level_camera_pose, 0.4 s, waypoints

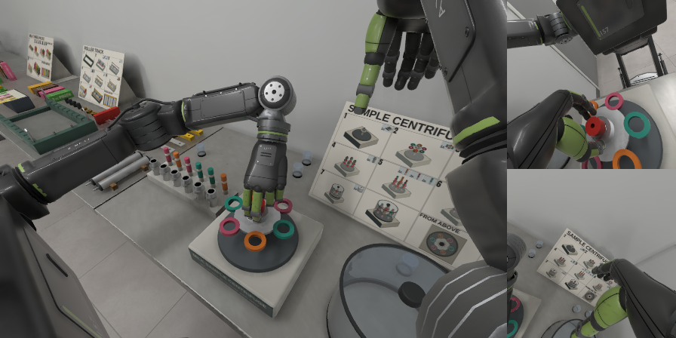R 170 128 327, 0 100 0, 67 0 74, 96, tips 15 -12 123, 21 106 124, 4 106 125, -13 107 122, -28 104 102. L 0 379 355, 0 100 0, 27 0 96, 43, tips 16 -18 124, 24 -76 125, 6 -75 125, -10 -41 62, -22 -39 56. Base. Camera 550, -2 62 78, 100 3 0
R542532332500600500567500574096t500500500i500500500m500500500r500500500l500500500 L500595339500600500527500596043t500500500i500500500m500500500r500500500l500500500 B500500500

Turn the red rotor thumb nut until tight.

L500595339500600500483500598042i500501500r500500503l501501503
